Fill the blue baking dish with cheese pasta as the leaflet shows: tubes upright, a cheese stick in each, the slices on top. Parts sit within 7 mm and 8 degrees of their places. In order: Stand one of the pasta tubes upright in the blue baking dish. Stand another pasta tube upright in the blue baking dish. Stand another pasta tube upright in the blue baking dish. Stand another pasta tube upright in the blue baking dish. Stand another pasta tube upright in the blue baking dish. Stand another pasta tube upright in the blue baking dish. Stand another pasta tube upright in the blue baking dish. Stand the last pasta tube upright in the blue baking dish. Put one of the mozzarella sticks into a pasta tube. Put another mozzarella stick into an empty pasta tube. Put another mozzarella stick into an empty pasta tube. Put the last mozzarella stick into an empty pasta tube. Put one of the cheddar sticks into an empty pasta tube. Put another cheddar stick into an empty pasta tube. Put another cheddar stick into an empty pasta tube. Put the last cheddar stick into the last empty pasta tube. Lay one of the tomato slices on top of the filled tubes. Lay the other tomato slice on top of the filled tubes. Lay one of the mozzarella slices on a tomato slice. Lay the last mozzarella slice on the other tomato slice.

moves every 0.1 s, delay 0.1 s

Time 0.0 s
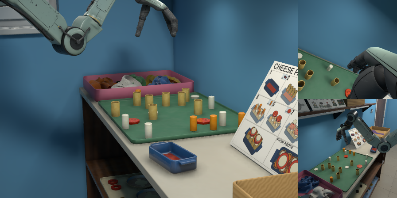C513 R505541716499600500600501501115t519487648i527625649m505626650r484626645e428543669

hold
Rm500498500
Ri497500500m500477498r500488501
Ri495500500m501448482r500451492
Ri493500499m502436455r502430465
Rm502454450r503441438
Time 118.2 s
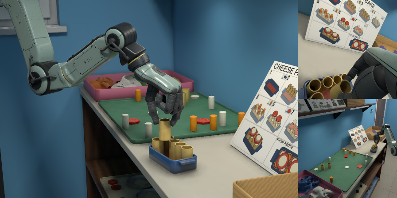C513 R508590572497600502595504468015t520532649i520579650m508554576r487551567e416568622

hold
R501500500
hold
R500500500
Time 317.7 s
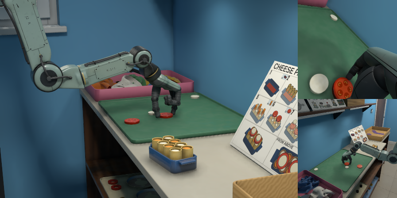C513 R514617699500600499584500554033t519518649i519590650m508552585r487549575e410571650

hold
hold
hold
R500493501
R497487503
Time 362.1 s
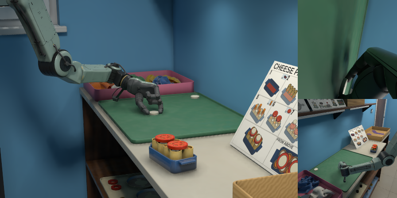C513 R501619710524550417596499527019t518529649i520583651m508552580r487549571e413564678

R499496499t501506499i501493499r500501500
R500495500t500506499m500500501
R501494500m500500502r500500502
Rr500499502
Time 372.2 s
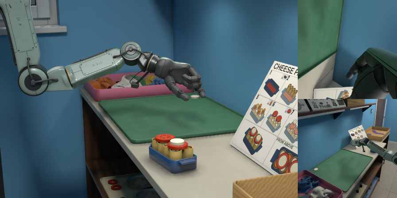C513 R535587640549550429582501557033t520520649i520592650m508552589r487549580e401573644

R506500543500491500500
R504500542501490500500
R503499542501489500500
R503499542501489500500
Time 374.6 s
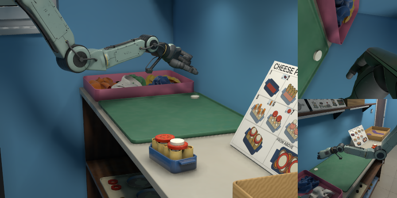C513 R545586757587549497503501600033t520520649i520592650m508552589r487549580e430559674

R504499529501492501500
R503500525501493501500
R503501521500494500500
R503500517500495500500
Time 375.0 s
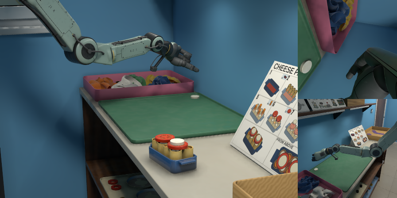C513 R547586771587550507492501600033t520520649i520592650m508552589r487549580e437553681

R502500513
R501500508501498500500
R500500504
R500500501
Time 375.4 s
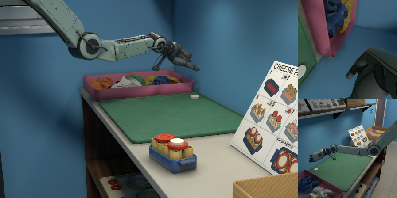C513 R547586776586549511487500599033t520520649i520592650m508552589r487549580e440550684

hold
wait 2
R500502499
R500507499e501507500
R500514500e501515500
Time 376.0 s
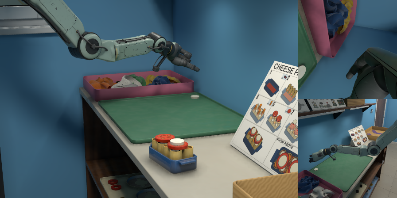C513 R547587776586549511487500599033t520520649i520592650m508552589r487549580e440549684

R500521500e501520500
R500525501e501520500
R500524500e501519500
R500519500e501519500
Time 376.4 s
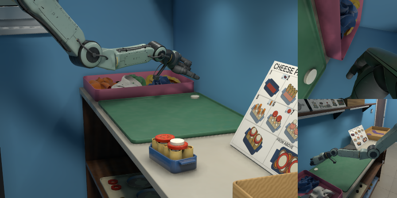C513 R547597776586550511487500599033t520520649i520592650m508552589r487549580e440557684

R500518500e501519500
R500518500e500520500
R500519500e500520500
R500520500e500520500
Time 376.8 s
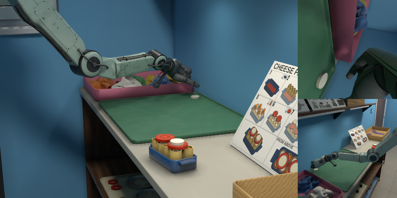C513 R547606776586549511487500599033t520520649i520592650m508552589r487549580e440566684

R500519500e500520500
R500516500e500520500
R500510500e500517500
hold
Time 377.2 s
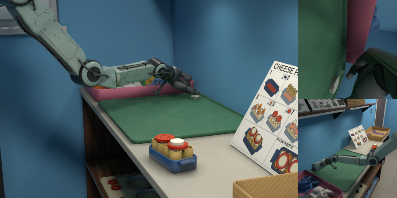C513 R547614776586550511487500599033t520520649i520592650m508552589r487549580e440575684

hold
hold
hold
hold
R499502499
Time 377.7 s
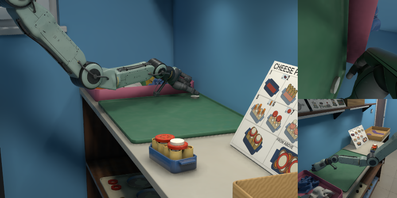C513 R547614776586549511487500599033t520520649i520592650m508552589r487549580e440577684

R499503499
R499503499
R499504499
R499505498
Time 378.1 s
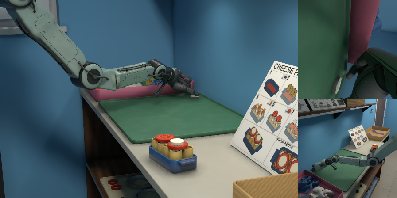C513 R547615776586549511487500599033t520520649i520592650m508552589r487549580e440577684

R499505499
R499504500
R499504500
R500504500
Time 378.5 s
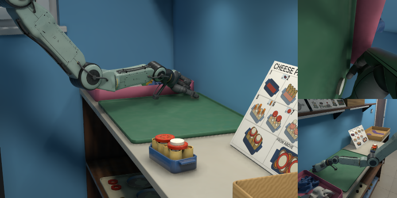C513 R547617775586549511487500599033t520520649i520592650m508552589r487549580e439577684

hold
R500501500
R500502500
R500502500
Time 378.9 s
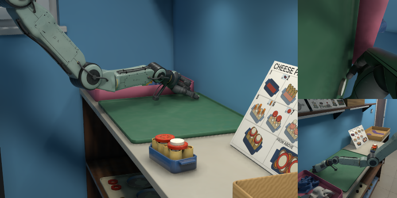C513 R547618775586549511487500599033t520520649i520592650m508552589r487549580e439577684

R500501500
R500501499
R500501500
R500501500
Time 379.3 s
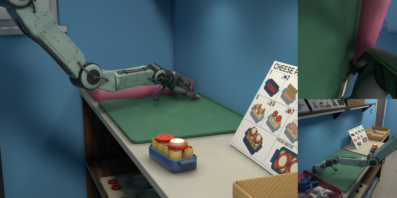C513 R547619775586549511487500599033t519520649i520592650m508552589r487549580e439577684

hold
R500502500
hold
R500500500
hold
Rt501501499
hold
Ri500499501
Rt501500500
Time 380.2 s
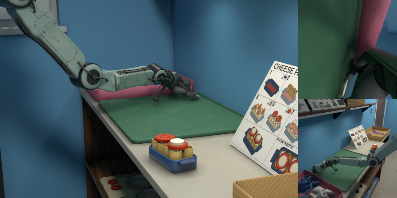C513 R547619775586549511487500599032t519521648i519592650m508552589r487549580e439577684

Rt501501500
R500501500t500504501i500495500
R500502500501499501500i500493500
R500503500i500493499
R500503499501500500500t501505500i501492500
R500503500i501493500
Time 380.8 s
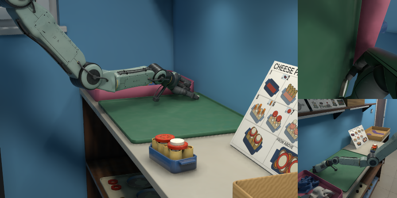C513 R547619775586550512486499599027t518524649i519588650m508552589r487549580e440577684

R500504500t502505500i501494500
R500504500500500501500t502505500i501492500
Rt502506500i501491499
Rt502502500i501495499
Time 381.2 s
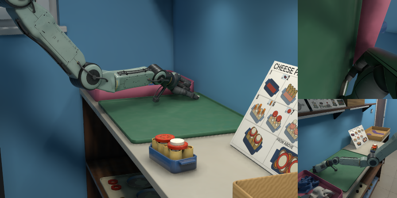C513 R547619776586549513487498599022t518527649i520584651m508552589r487549580e440577683

Rt502506499i501492498m500500498r500500498
R500505499i501491498m500500496r500500496
Rt502508498i501490498
Rm500500496r500500496
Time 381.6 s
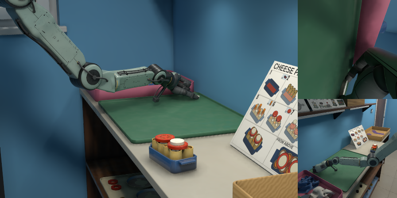C513 R547619776586549513487498599020t518528649i520583651m508552587r487549578e440577683

Rm500500496r500500497
Rt502507499m500500496r500500497
Rm500500496r500501497
hold
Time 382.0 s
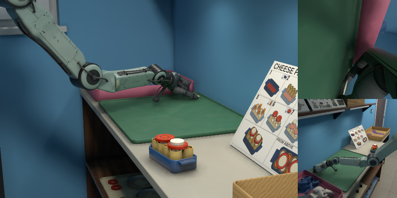C513 R547619775586549513487497599020t518529648i520583651m508552582r487549573e440577683

hold
R500501500498500500500m500501499r500501498
R500500500497500500500
R500498500
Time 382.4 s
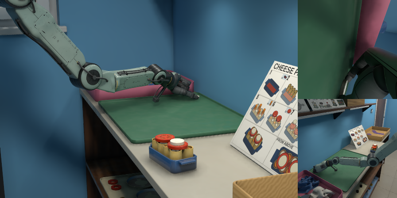C513 R547619775586549512487498599020t518529649i520583651m508553580r486550571e440577684

R500496500
R500495500t500506499i501492498r500500501
R501495500m500500502r500500502
Rt500506499i501493499
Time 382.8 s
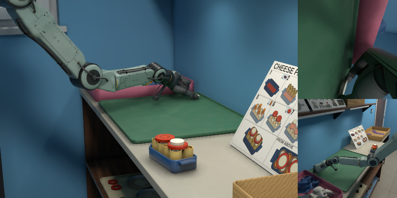C513 R547617775586550512487500599020t519528649i520582651m508553579r486550570e439577684

Rr500499502
hold
hold
R498495497
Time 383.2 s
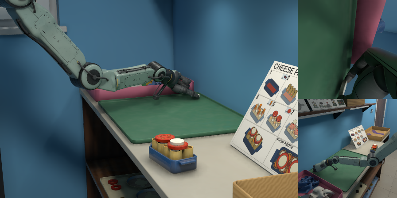C513 R547617775586550512487500599021t519528649i520582651m508553581r487550572e440577684

R497490493499501500500
R496486487499502500500m500499501
R494483483500503500500
R493484477500505500500
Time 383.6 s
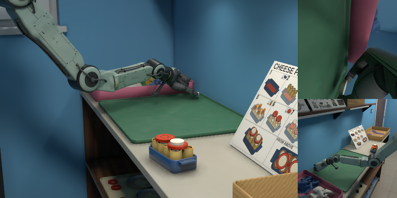C513 R546613772586550510488501599021t519528649i520582651m508553581r486549573e437580681

R494486472500507500500
R494490467500509500500
R494494464500510500500t500507499i501492498
R495496463500510500500
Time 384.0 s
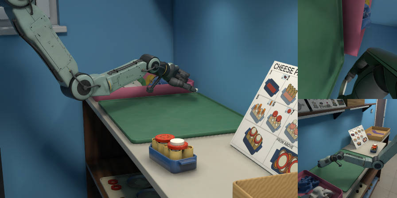C513 R543607760587550502498501600020t519528649i520582651m508552582r486549573e431586675

R496495463499511500500t500508499i501491498m500501499r500501499
R495495463499511500500m500501498r500501498
R494495463499511500500
R495495462499511500500
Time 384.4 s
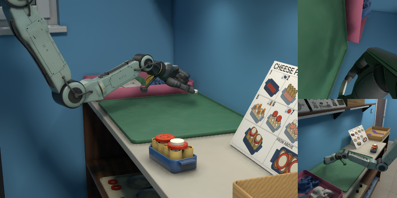C513 R541605742586550488513501599021t519527649i520581650m508553581r486550572e424591668

R496495462500511500500
R495496461500511500500
R495496460499511499500
R496496461499510499500
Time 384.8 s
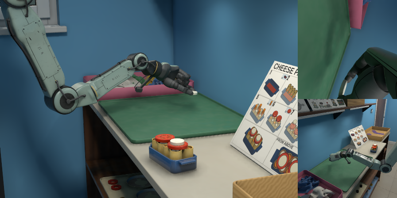C513 R539602725583551475529501596021t518527649i520581650m508553580r486550571e419594662

R496496463499510500500
R495496463499511500500
R495495462500511500500
R495495463500511500500
